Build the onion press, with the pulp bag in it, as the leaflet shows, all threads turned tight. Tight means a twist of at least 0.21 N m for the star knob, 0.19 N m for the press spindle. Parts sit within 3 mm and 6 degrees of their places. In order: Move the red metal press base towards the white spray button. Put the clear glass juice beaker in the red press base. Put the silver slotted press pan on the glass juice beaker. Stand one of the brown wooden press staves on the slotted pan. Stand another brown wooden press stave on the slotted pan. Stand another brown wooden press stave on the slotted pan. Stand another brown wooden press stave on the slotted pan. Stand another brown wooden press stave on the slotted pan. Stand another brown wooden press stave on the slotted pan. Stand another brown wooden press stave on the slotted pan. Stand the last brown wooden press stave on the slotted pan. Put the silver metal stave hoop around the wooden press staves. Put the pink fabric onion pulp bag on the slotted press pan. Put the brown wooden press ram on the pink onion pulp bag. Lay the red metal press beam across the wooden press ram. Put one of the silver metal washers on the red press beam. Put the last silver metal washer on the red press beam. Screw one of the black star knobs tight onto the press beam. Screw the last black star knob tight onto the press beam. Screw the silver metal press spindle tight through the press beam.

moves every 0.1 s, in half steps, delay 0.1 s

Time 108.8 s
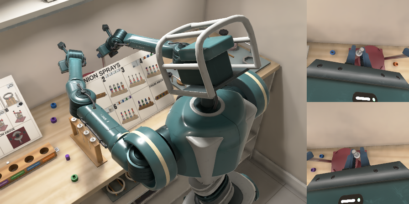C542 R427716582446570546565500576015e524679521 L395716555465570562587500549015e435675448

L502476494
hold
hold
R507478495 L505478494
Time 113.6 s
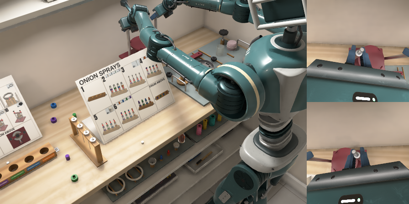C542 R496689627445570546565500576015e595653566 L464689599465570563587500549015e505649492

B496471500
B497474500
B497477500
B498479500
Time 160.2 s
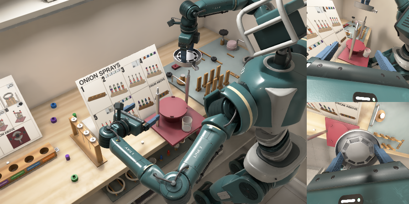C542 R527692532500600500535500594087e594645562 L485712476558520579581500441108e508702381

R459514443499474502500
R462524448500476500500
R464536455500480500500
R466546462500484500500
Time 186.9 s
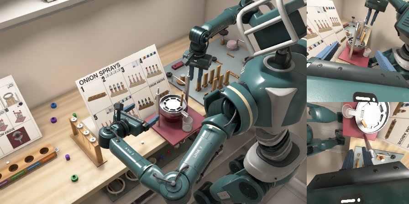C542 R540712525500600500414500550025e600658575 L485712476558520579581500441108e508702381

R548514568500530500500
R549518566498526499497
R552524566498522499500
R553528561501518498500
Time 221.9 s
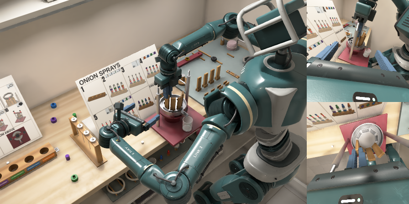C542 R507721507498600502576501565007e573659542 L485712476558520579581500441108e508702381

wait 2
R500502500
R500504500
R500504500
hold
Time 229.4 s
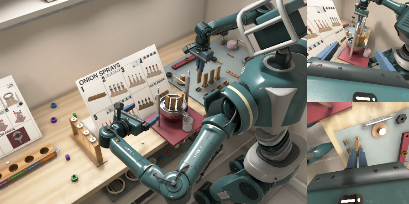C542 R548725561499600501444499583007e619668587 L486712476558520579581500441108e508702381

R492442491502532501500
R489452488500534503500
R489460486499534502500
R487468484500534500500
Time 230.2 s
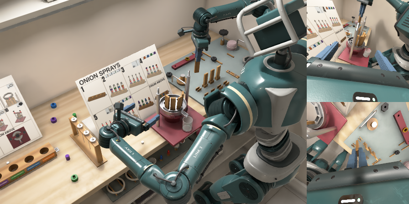C542 R543707555498600502490498599007e614657582 L485712476558520579581500441108e508703381

R479478475500534500500
R473482473500532500500
R468484469499532502500
R465488464499534502500
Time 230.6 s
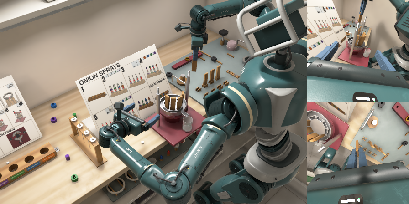C542 R538703550498600502514498599007e607653577 L485712476558520579581500441108e508703381

R460490460499534502500
R459492459499534502500
R460492460499532502500
R466492457500532500500
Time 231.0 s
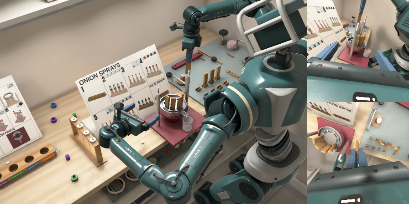C542 R530701541498600502539499592007e599651570 L485712476558520579581500441108e508703381

R469494452500534500500
R475496446499534502500
R481498444499532502500
R487504443499532502500
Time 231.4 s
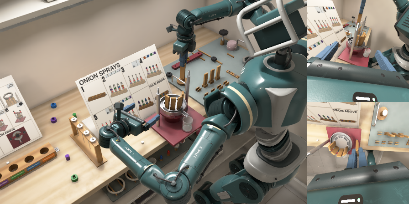C542 R524700531498600502560500580007e592648563 L485712476558520579581500441108e508703381

R490514446499532502500
R493528455499524502500
R494542469500514500500
R494554482500506500500
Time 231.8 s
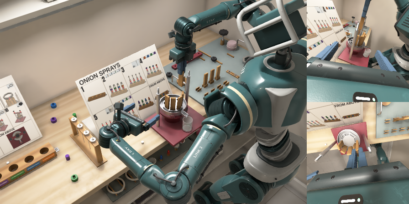C542 R522702521497600502574501568007e588648559 L485712476558520579581500441108e508703381

R492560491e487518497
R495556496
R497548497
R498530499
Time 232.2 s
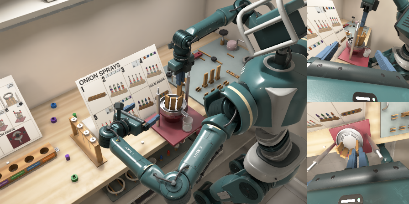C542 R521716519498600502575501566007e585653558 L485712476558520579581500441108e508702381

hold
hold
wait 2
R499502502500502500500
hold
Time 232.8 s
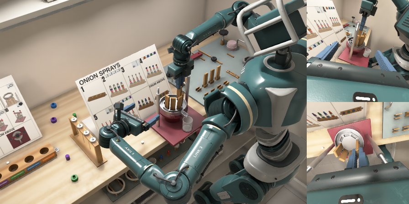C542 R521718519498600502575501566007e584654558 L485712476558520579581500441108e508702381

R500504500
R500506500
R500508500
R500508500
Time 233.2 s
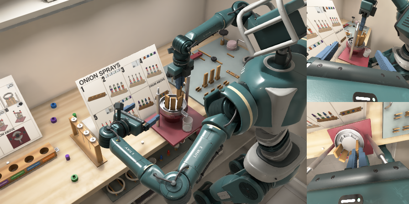C542 R521719519497600502576501565007e584654558 L485712476558520579581500441108e508702381

R500506500
R500506500
R499506502
hold
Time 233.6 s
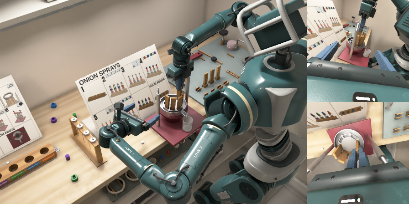C542 R521720519498600502576501565007e584655558 L486712476558520579581500441108e509702381

R499502502
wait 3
R500502500
R500506500
hold
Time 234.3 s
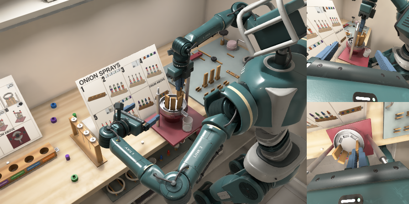C542 R521721519498600502576501565007e584655558 L486712476558520579581500441108e508702381

hold
hold
R500500500500500500512
hold
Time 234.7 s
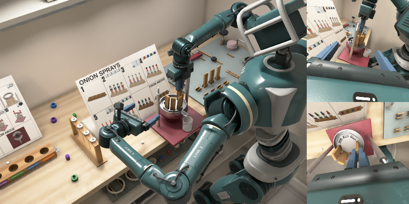C542 R521722519498600502576501565007e584655558 L485712476558520579581500441108e508702381

hold
hold
hold
hold
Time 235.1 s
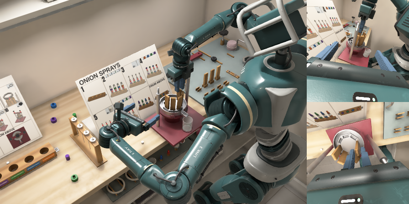C542 R521722519498600502576501565019e584655558 L485712476558520579581500441108e508702381

hold
R500484503
R501468506500498500505
R498462512500492500500
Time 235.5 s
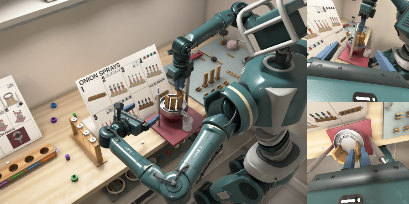C542 R521718519497600502576501566020e585654558 L485712476558520579581500441108e508702381

R500468518500482497500
R500472526497474497500
R500478531497468497500
R503484534498466499500
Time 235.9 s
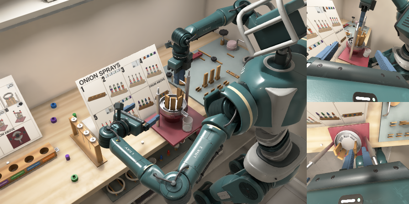C542 R521712524499600500563501577024e587653561 L485712476558520579581500441108e508702381

R506488533500466497500
R510494532500466497504
R512498533500466500500
R515500533500466500500
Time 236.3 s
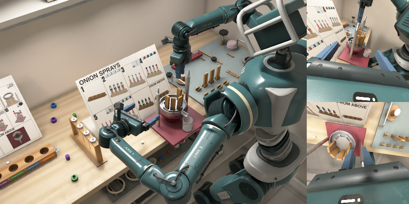C542 R522711531500600499542501591028e590655565 L485712476558520579581500441108e508702381

R516498531500466500500
R516498531500466500500
R516500531500466500500
R520504529500466500500
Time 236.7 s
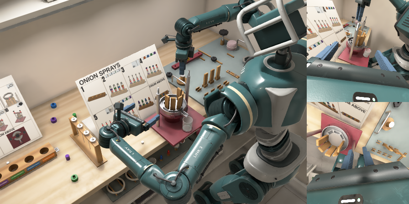C542 R526710538500600499518501598028e594656569 L485712476558520579581500441108e508702381

R523504529500466500503
R524506527500466500500
R524506527500468500495
R525508526500466500500
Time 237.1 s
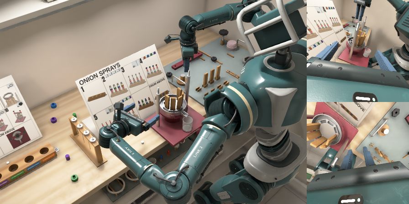C542 R530712544500600499493501600029e600658575 L485712476558520579581500441108e508702381

R525508526500466500500
R527508527500466500500
R529508531501468498500
R536512535501468498500
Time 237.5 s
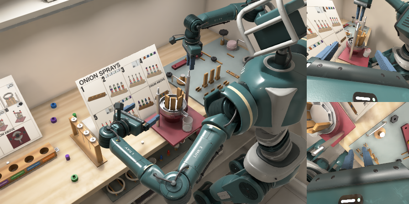C542 R536713550500600500468500595026e606660579 L485712476558520579581500441108e508702381

R541516538500468500500
R550522546500470500500
R555526550500472500500
R556534548500472500500
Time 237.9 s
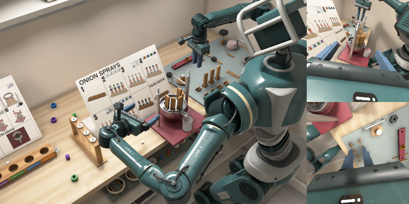C542 R546718559500600500448500586026e617664585 L485712476558520579581500441108e508702381

R553542546500474500503
R544554538500482500500e549524516
R533562529498490499495
R520564516
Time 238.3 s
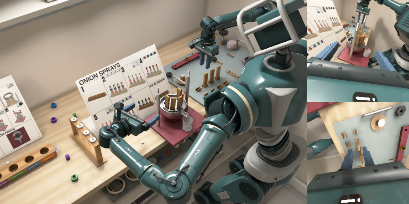C542 R556728567500600499437500577028e628670589 L486712476558520579581500441108e508702381

R511566509501500498500
R505560504
R503550503
R503530500
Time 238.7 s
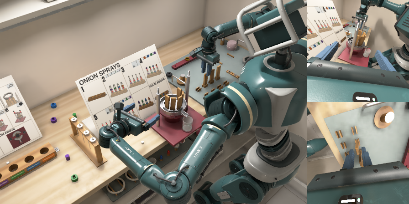C542 R557741568501600500436501577022e629676590 L485712476558520579581500441108e508702381

hold
R498500499500500500503
hold
R500500500500500500496
